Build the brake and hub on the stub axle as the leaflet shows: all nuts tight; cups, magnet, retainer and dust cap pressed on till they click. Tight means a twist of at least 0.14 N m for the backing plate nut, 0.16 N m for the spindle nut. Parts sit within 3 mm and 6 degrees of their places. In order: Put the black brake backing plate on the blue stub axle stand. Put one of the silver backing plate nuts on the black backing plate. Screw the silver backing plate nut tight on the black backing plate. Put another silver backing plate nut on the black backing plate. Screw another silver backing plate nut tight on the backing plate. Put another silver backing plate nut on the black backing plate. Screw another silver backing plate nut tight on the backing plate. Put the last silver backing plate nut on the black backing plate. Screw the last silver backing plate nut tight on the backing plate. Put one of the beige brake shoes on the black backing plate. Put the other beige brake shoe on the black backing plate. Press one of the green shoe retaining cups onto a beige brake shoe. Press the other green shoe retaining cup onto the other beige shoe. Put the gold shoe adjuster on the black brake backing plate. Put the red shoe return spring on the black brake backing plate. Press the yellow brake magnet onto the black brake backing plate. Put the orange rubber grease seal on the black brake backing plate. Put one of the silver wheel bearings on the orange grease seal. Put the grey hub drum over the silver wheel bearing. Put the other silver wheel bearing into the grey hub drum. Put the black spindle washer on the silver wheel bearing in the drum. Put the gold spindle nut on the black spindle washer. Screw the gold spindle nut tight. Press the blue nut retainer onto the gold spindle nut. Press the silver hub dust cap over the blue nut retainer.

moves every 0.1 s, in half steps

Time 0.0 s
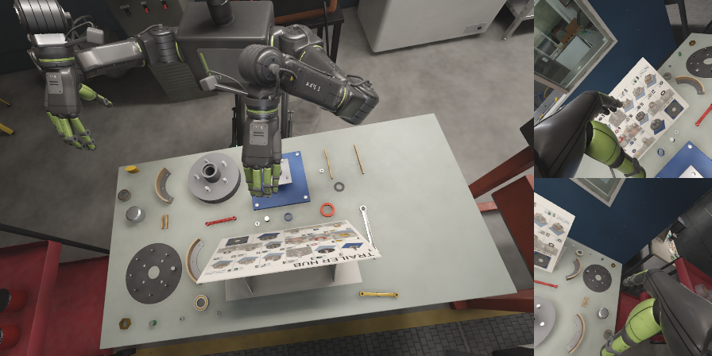C565 R385617346501600500487500401096t515488623i521606624m504606625r487607622l472604602e340621398 L478633319500600501514499599096t515512623i521394624m504394625r487393622l472396602e536633362

R500498502 L500498502
R500492502 L500494502
R500480502e500484500 L500480502e500484500
R501464504e500468500 L501464504e500466500
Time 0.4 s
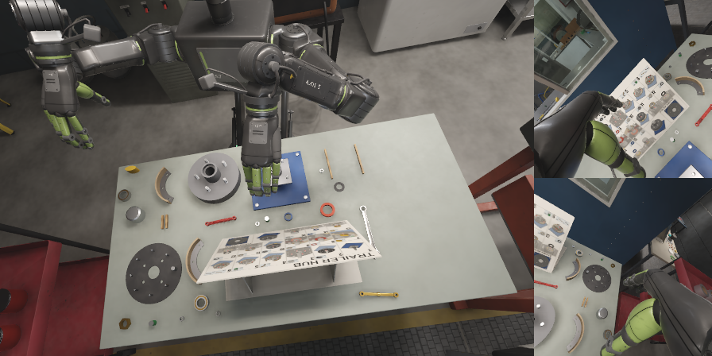C565 R385614346501600500487500401096t515488623i521606624m504606625r487607622l472604602e340619398 L478630319500600501514499599096t515512623i521394624m504394625r487393622l472396602e536632362

R503452504e502456500 L501450504e498456500
R503450504e504456497 L502450502e496456499
R500452502e502456498 L502452502e498456498
R500454502e500456500 L500454502e500456500
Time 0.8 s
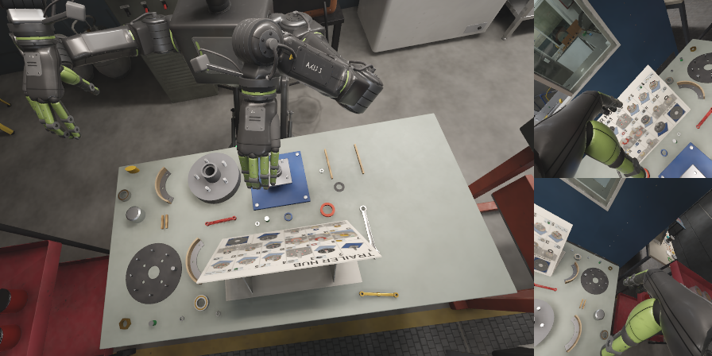C565 R385604346500600500487500401096t515488623i521606624m504606625r487607622l472604602e340609398 L478619319500600501514499599096t515512623i521394624m504394625r487393622l472396602e535622362

R500458502e500460500 L500458502e500460500
R501460504e500462498 L501460504e500462500
R501460504e500462498 L501460504e500462500
R500464502e498464500 L501464504e502466500
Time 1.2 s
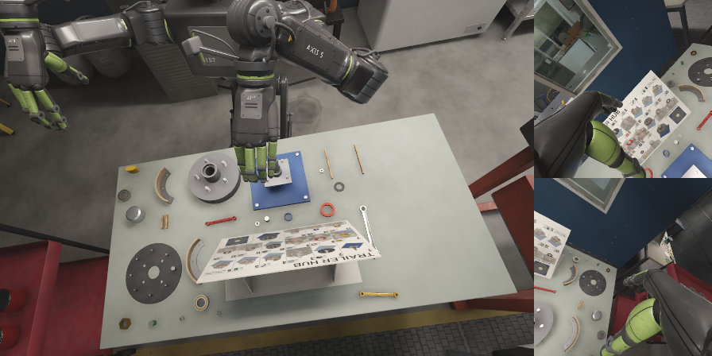C565 R385595346501600500487500401096t515488623i521606624m504606625r487607622l472604602e340601398 L478611319500600501514499599096t515512623i521394624m504394625r487393622l472396602e536613362

R502478502e496476501 L500478502e504476499
hold
hold
hold
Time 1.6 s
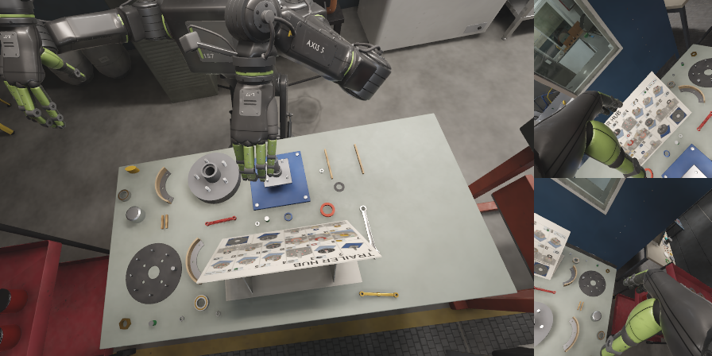C565 R385594346501600500487500401096t515488623i521606624m504606625r487607622l472604602e339598398 L478610319500600501514499599096t515512623i521394624m504394625r487393622l472396602e536610362

hold
R501496504
hold
R504500501500500498500
R510502499499498494500
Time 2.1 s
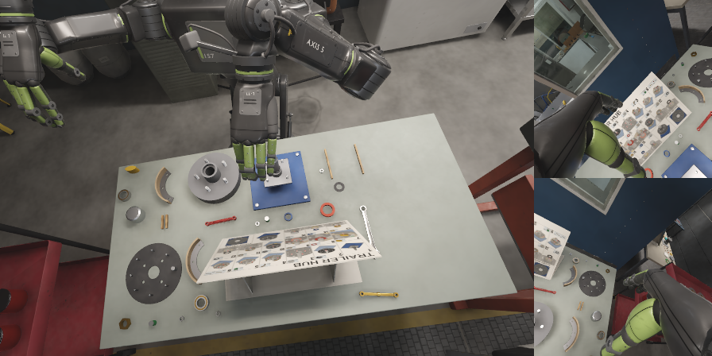C565 R385594346501600500487500401096t515488623i521606624m504606625r487607622l472604602e340598398 L478609319500600501514499599096t515512623i521394624m504394625r487393622l472396602e536610362

R518504497499496490500e498504500
R526506496500494484500e496502503
R532508497501494480500e494508501
R540510496501492476500e494512499
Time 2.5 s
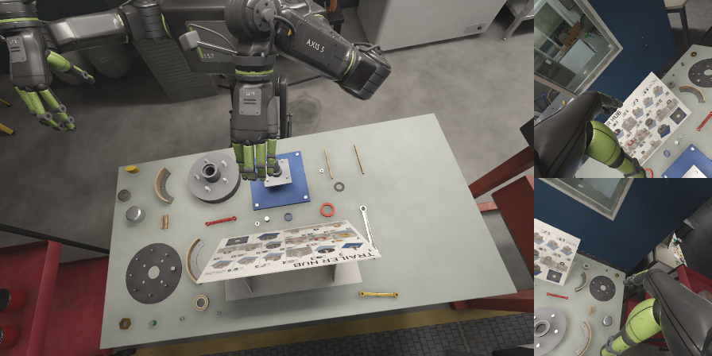C565 R391596345512599501491502400096t515488623i521606624m504606625r487607622l472604602e339599399 L478609319500600501514499599096t515512623i521394624m504394625r487393622l472396602e536610362

R548510497502492469500e494512501
R555510500505492463500e492514503
R561508503506494457500e490516503
R566502507509494452500e490516503
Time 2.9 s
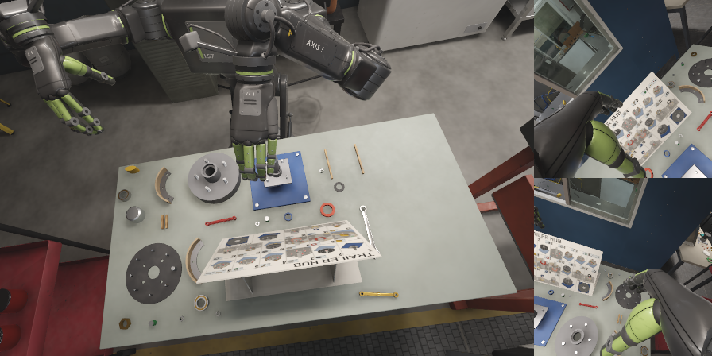C565 R404598345538593505497507400096t515488623i521606624m504606625r487607622l472604602e337601399 L478609319500600501514499599096t515512623i521394624m504394625r487393622l472396602e536610362

R568496510513494448500e489516506
R568490512518496441500e489518506
R567480515523498436500e487522506
R563470517529500431500e487524506
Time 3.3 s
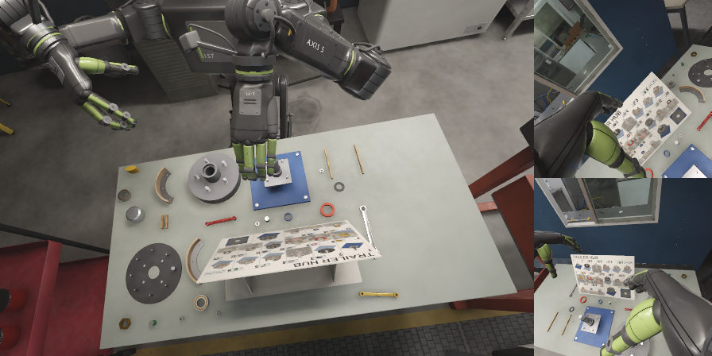C565 R419595348572567518506520402096t515488623i521606624m504606625r487607622l472604602e334605401 L478609319500600501514499599096t515512623i521394624m504394625r487393622l472396602e536610362

R557460516534504426500e487524508
R544450510539506422500e485526510
R531440502545508419500e485526510
R513436492553510418500e486522512
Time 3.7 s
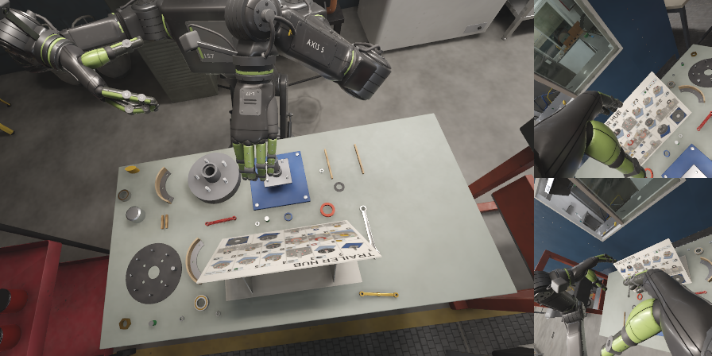C565 R430583350596511527520541411096t515488623i521606624m504606625r487607622l472604602e331610403 L478609319500600501514499599096t515512623i521394624m504394625r487393622l472396602e536610362

R495436479558512415500e486526512
R475438463562516414500e486530512
R456446450568518413500e488526512
R438454436574516409500e490520512
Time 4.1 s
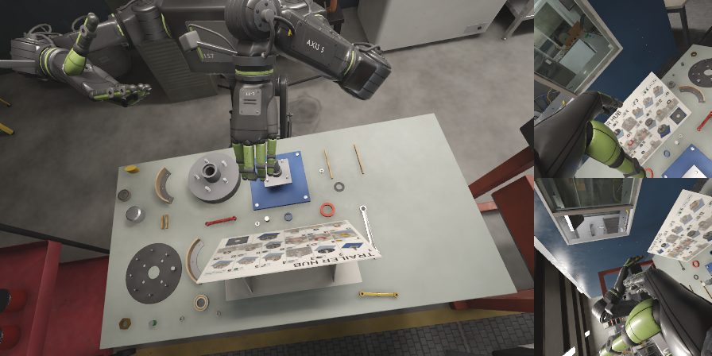C565 R425567340583444505544560433096t515488623i521606624m504606625r487607622l472604602e328615406 L478609319500600501514499599096t515512623i521394624m504394625r487393622l472396602e536610362

R423464428581514403500e491520509
R412476422588512398500
R410488424592506392500
R421506429593498388500
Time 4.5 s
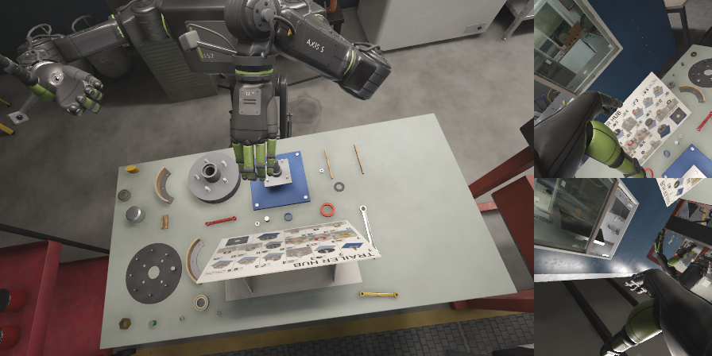C565 R404561321524417449582545465096t515488623i521606624m504606625r487607622l472604602e327618407 L478609319500600501514499599096t515512623i521394624m504394625r487393622l472396602e536610362

R445524437591492386500
R478536449585488391500e521514465
R511548464582486397500e528508458
R533556477579488402500e532506455
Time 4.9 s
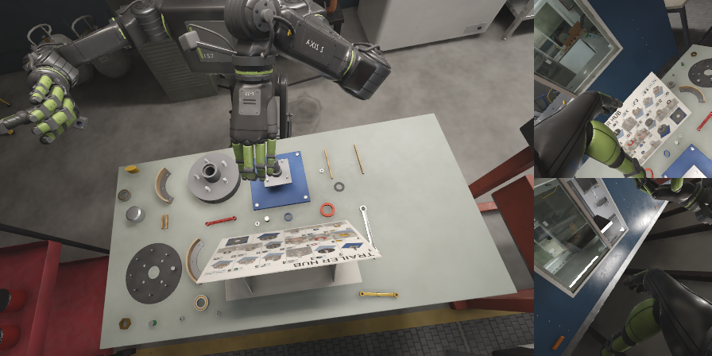C565 R396572307480469407597484484096t515488623i521606624m504606625r487607622l472604602e331621401 L478609319500600501514499599096t515512623i521394624m504394625r487393622l472396602e536610362

R535568489576492410500e531512459 L503498504
R514582498575500420500
R480602505577510430500
R448618516576518441500e490526512
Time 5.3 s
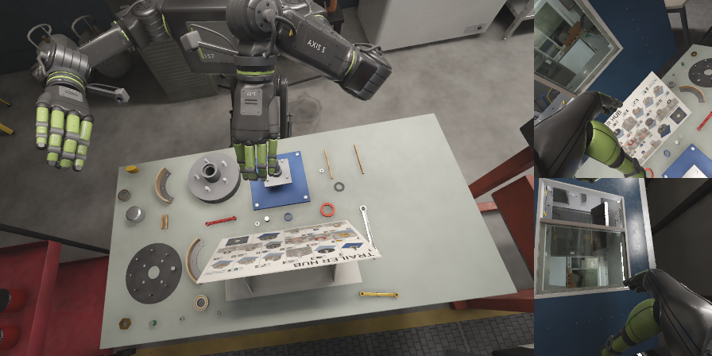C565 R399593306481538410574446461096t515488623i521606624m504606625r487607622l472604602e335624396 L478609319500600501514499599096t515512623i521394624m504394625r487393622l472396602e536610363

R427626529574524451500e478532527
R421622542569524462500e471528538
R427610553564522469500e475524538
R436596560559522473500
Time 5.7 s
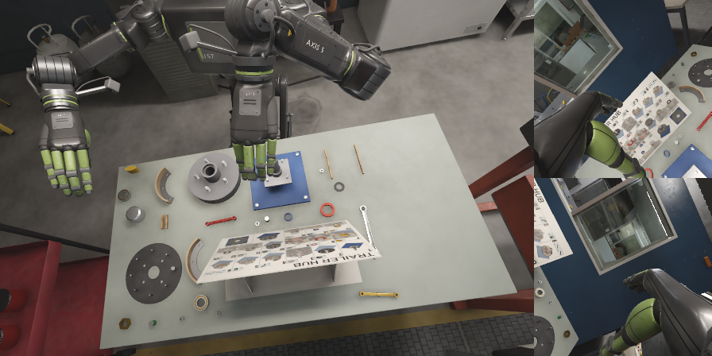C565 R383622315487583445548457424096t515488623i521606624m504606625r487607622l472604602e329631404 L478609319500600501514499599096t515512623i521394624m504394625r487393622l472396602e536610363

R448582562553520478500
R456570563548516483500
R464554562542514486500e484510531
R474544556534512487500e491512522
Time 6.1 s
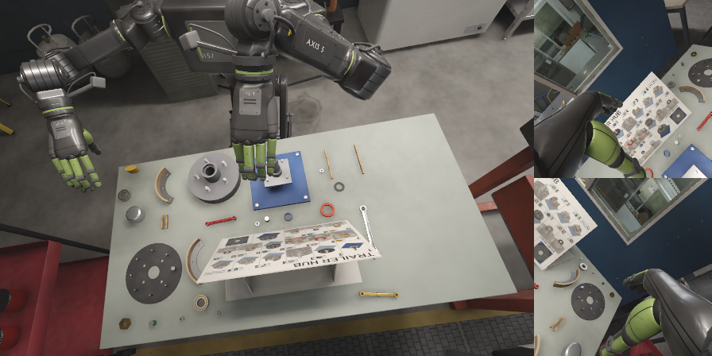C565 R373638330494598480533483407096t515488623i521606624m504606625r487607622l472604602e324633412 L478609319500600501514499599096t515512623i521394624m504394625r487393622l472396602e536610363

R481534547529510490500
R483524539523508493500
R490514528518506495500
R495508519512504498500
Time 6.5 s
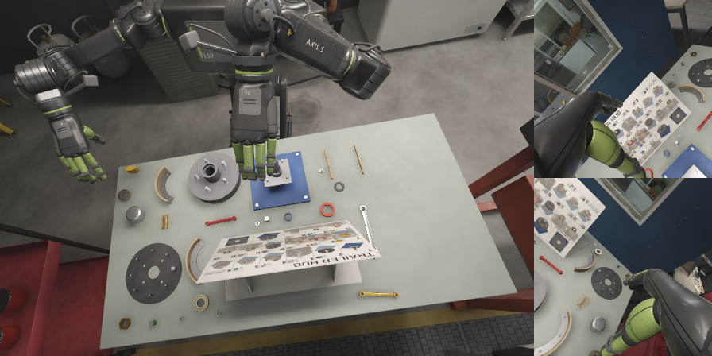C565 R369644339500600498526498404096t515488623i521606624m504606625r487607622l472604602e322634416 L478609319500600501514499599096t515512623i521394624m504394625r487393622l472396602e536610363

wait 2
R502498502
hold
R503498504
R503496504
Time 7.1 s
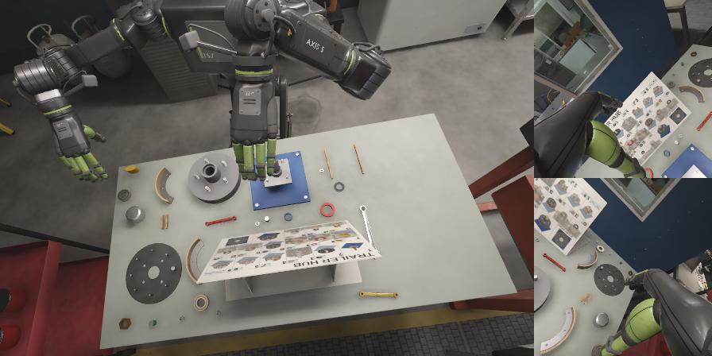C565 R369645340500600500526500403096t515488623i521606624m504606625r487607622l472604602e322634416 L478609319500600501514499599096t515512623i521394624m504394625r487393622l472396602e536610363

R503496504
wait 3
Lm500502500
Li498500500m500519499r500511501l500502501
Li496500500m500544485r500542494l502524507
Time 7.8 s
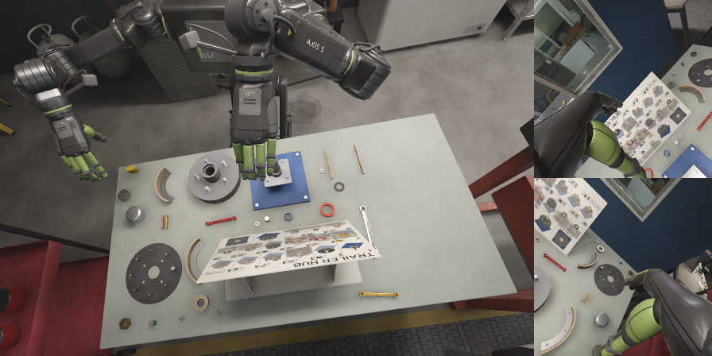C565 R369645340500600500526500403096t515488623i521606624m504606625r487607622l472604602e322633416 L478609319500600501514499599096t515512623i521394624m504400625r487396622l472396603e536610363

Li495500500m502555462r502563467l506554496
Lm502540457r503550448l507561468
Li498500500m502517470l505538455
Ll501511465
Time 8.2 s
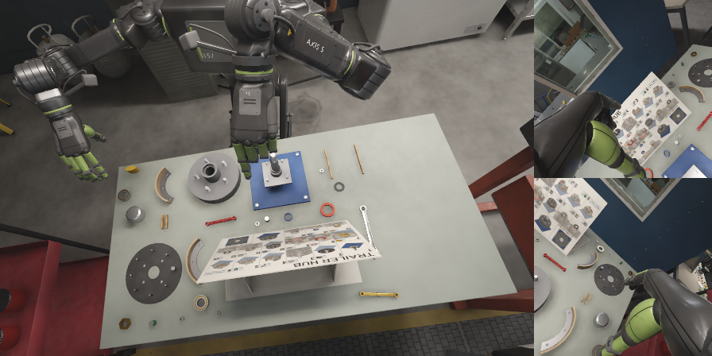C565 R369645340500600500526500403096t515488623i521606624m504606625r487607622l472604602e322633416 L478609319500600501514499599071t515512623i516396624m506456582r490460574l479463576e536610363

Lm500501494l500500486
Lm500500495r500500498l501500496
Rm500498500 Lr500499496l501499497
Ri498500500m500481499r500489501l500498501 Lr500500498l501500498
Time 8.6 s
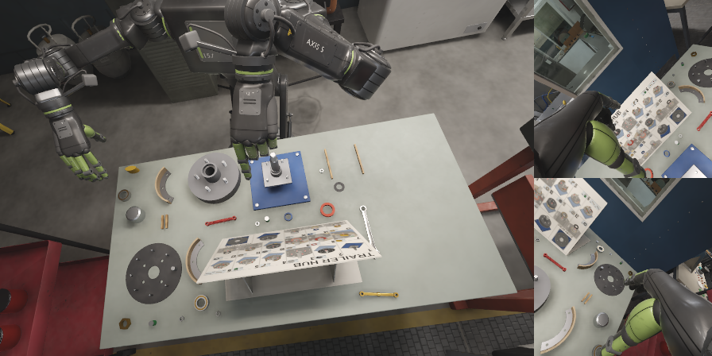C565 R369645340500600500526500403096t515488623i521606624m504606625r487607622l472604602e322633416 L478609319500600501514499599072t515512623i515394624m506457575r490460569l479462561e536610363

Ri496500500m500456485r500458494l502476507 Lr500500498l500499499
Ri495500500m502445462r502437467l506446496 Lr500500498l500499499
Rm502460457r503450448l507439468 Lr500500499
Ri498500500m502483470l505462455
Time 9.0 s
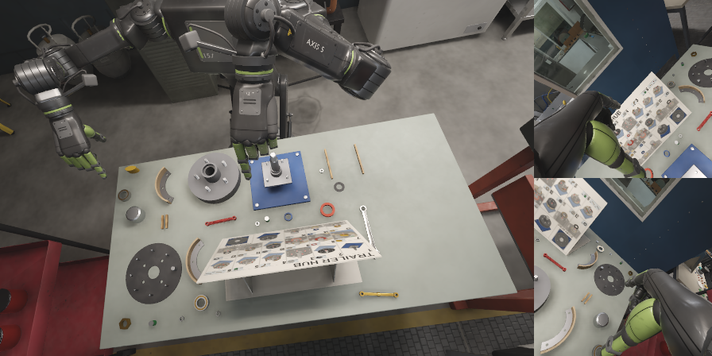C565 R369645340500600500526500403073t515488623i516605624m505547591r489543590l477549597e322633416 L478609319500600501514499599072t515512623i515394624m506457574r490460566l479461560e536610363

Rl501489465
Rm500499494l500500486
Rm500500495r500501495l501500495
Rl501501497 B503498503
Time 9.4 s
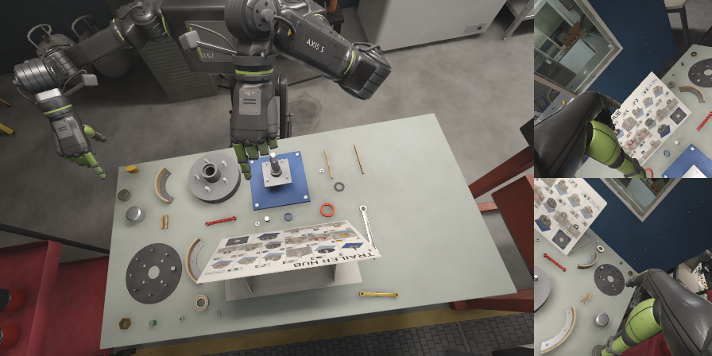C565 R369645340500600500526500403071t515488623i515606624m506543576r490540569l479538562e322633416 L478609319500600501514499599072t515512623i515394624m506457574r490460567l479461560e536610363

Rr500500498l501501499 B511491510
Rr500500499l500501499 B522483519
B533475528
B541469535
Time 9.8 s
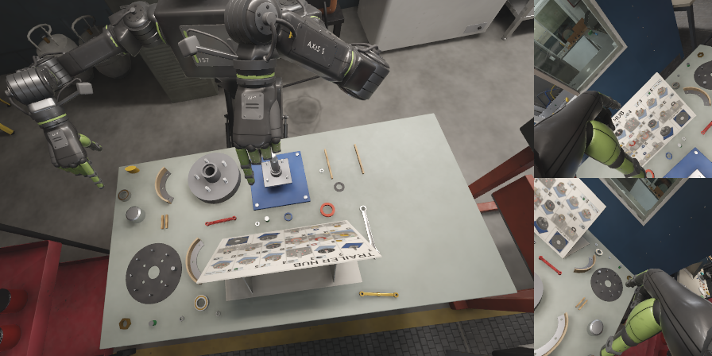C565 R369644330499600500531500405071t515488623i515606624m506544574r490540566l479539560e317634402 L478609315499600500509500600072t515512623i515394624m506457574r490460567l479461560e533610359

B547465539
B550464541
B549464542
B545466540
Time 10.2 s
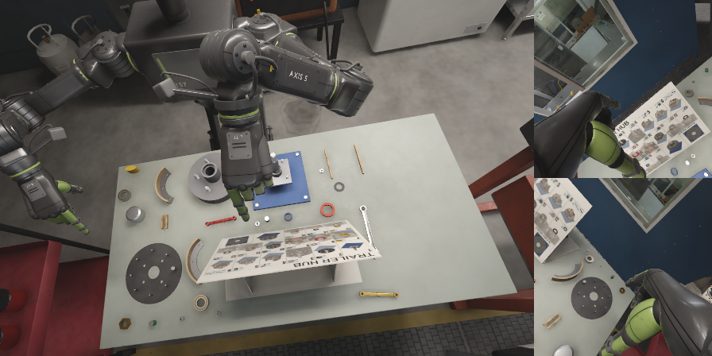C565 R365645300500600501542501409071t515488623i515606624m506544574r490540566l479539560e306634367 L475610298500600501497499600072t515512623i515394624m506457574r490460567l479461560e526610351

B540470535
B532477527
B522484518
B511492509
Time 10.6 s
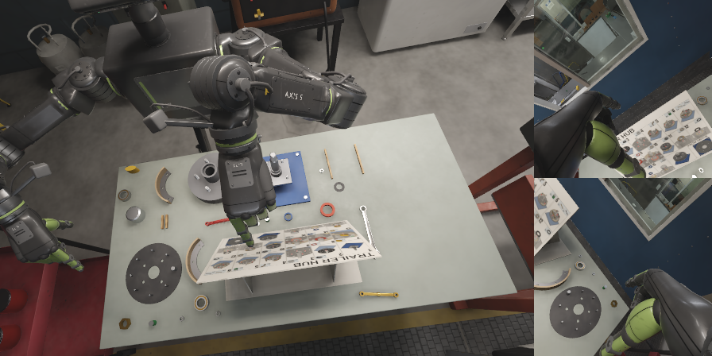C565 R366645280500600501550501413071t515488623i515606624m506544574r490540566l479539560e301633342 L476610288500600501489499599072t515512623i515394624m506457574r490460567l479461560e522610346

hold
hold
hold
hold
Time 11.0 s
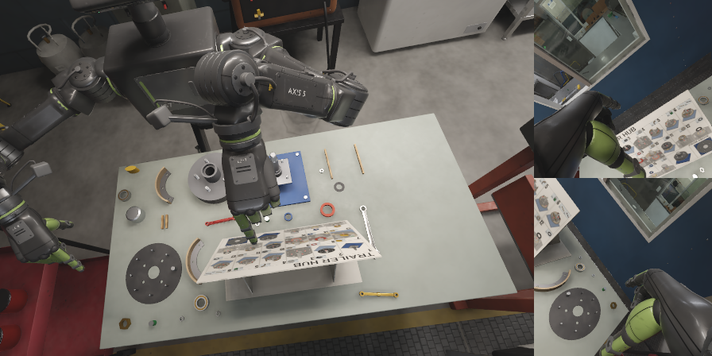C565 R367644281499600500550500413071t515488623i515606624m506544574r490540566l479539560e301633341 L477609290500600500488500599072t515512623i515394624m506457574r490460567l479461560e522610345

hold
hold
hold
hold
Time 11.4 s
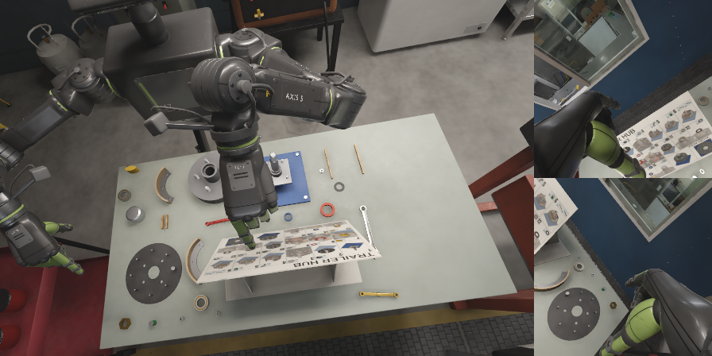C565 R366645279500600500550500413071t515488623i515606624m506544574r490540566l479539560e301634341 L476610287500600501488499599072t515512623i515394624m506457574r490460567l479461560e522610345

hold
R503512492500498500500t500502501i500498501 L479506504t500498501i500502501e494494497
R505532478500494500500t500512502i500489502 L456520501500502500500t500488501i500511501e492488497
R504564470500476500500t500512501i500488501 L434548498500504500500i500512501e494486499
